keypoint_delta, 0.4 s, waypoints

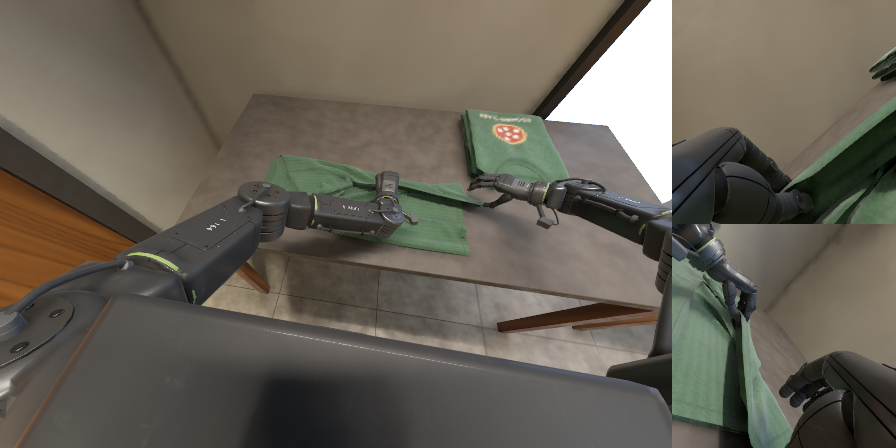R 425 534 402, -34 90 27, -69 -43 57, 54, tips 14 10 103, 17 77 106, 3 77 106, -11 77 102, -23 78 91. L 167 549 467, 11 77 63, -13 64 -75, 0, tips 22 -36 105, 16 -47 107, 4 -39 104, -10 -38 102, -23 -40 92. Base. Camera 586, 0 86 50, 100 0 0

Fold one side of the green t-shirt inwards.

R491495503521511485482489515t494469495i500512498m500513500r500513500l499511494 L496501503498499500498499500t493480491i500514495m499501499r500500500l500500500 B500500500
